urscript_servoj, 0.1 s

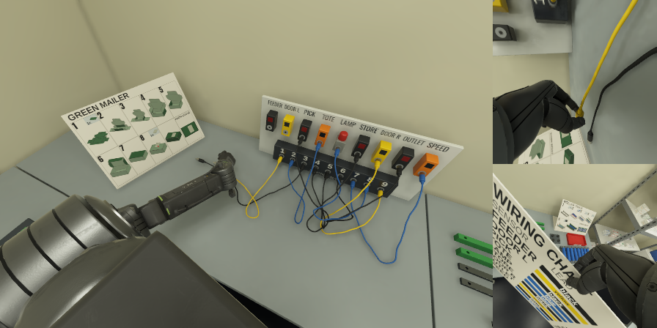R joints 5 126 -26 41 137 -81 -21, 288 -726 1403, -16 11 -98, 83 -52 -19, 0, tips 13 34 104, 18 44 105, 3 43 104, -11 40 102, -23 42 91. L joints 3 37 -17 89 -21 -57 19, 496 466 897, 2 74 -67, -100 0 -3, 3, tips 12 -27 104, 14 -48 106, 6 -38 53, -8 -35 47, -18 -34 43. Torso joints 872. Base. Head 37 49. Camera 115 45 1539, 52 40 -75, 60 -80 0
servoj([0.0842, 2.1960, -0.4479, 0.7109, 2.3991, -1.4160, -0.3708]) # right
rq_move(255) # right
set_thumb([0.013, 0.034, 0.104]) # right
set_index([0.018, 0.044, 0.105]) # right
set_middle([0.003, 0.043, 0.104]) # right
set_ring([-0.011, 0.040, 0.102]) # right
set_little([-0.023, 0.042, 0.091]) # right
servoj([0.0555, 0.6507, -0.2889, 1.5486, -0.3669, -0.9992, 0.3291]) # left
rq_move(245) # left
set_thumb([0.012, -0.027, 0.104]) # left
set_index([0.014, -0.048, 0.106]) # left
set_middle([0.006, -0.038, 0.053]) # left
set_ring([-0.008, -0.035, 0.047]) # left
set_little([-0.018, -0.034, 0.043]) # left
set_torso([0.872])
set_base([0.000, 0.000, 0.0000])
set_head([0.6485, 0.8503])

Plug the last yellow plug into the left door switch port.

servoj([0.0832, 2.1974, -0.4469, 0.7102, 2.3996, -1.4174, -0.3704]) # right
set_thumb([0.015, 0.063, 0.086]) # right
set_index([0.015, 0.021, 0.092]) # right
set_middle([0.004, 0.038, 0.101]) # right
set_ring([-0.009, 0.035, 0.099]) # right
servoj([0.0532, 0.6610, -0.2828, 1.5728, -0.3509, -1.0174, 0.3154]) # left
rq_move(255) # left
set_thumb([0.014, -0.043, 0.099]) # left
set_index([0.016, -0.032, 0.099]) # left
set_middle([0.006, -0.038, 0.052]) # left
set_ring([-0.009, -0.036, 0.046]) # left
set_little([-0.018, -0.035, 0.043]) # left
